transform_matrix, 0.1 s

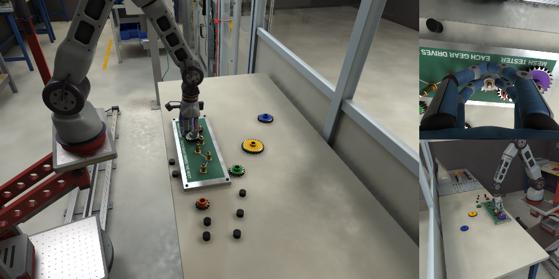R 649 -110 898, -10 1 -99, 10 100 0, 0, tips 19 -9 142, 18 3 140, -18 17 146, -18 -18 146. Base. Camera 358 -970 1548, 33 73 -60, 91 -41 0
matrix: -0.990 0.096 -0.103 0.649 0.095 0.995 0.011 -0.110 0.104 0.001 -0.995 0.898; gripper: 0.000; thumb: 0.019 -0.009 0.142; index: 0.018 0.003 0.140; middle: -0.018 0.017 0.146; ring: -0.018 -0.018 0.146
base: 0.000 0.000 0.000

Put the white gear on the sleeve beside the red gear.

matrix: -0.990 0.096 -0.104 0.650 0.095 0.995 0.010 -0.111 0.104 0.000 -0.995 0.900; gripper: 0.031; thumb: 0.019 -0.024 0.147; index: 0.018 0.024 0.146; middle: -0.018 0.025 0.147; ring: -0.018 -0.026 0.147
